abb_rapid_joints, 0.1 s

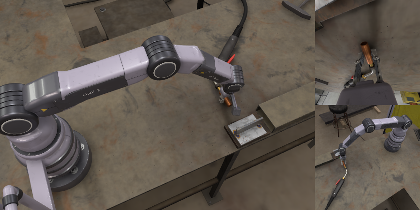R joints 6 77 57 21 39 -112, 611 -25 25, 18 20 -96, -98 2 -18, 20. Camera 185 -458 919, 18 49 -85, 91 -40 -4
MoveAbsJ [6.4,77.3,56.7,20.7,38.8,-111.5], vmax, fine, tool0;
g_MoveTo 19.6;

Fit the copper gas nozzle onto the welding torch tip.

g_MoveTo 31.8;
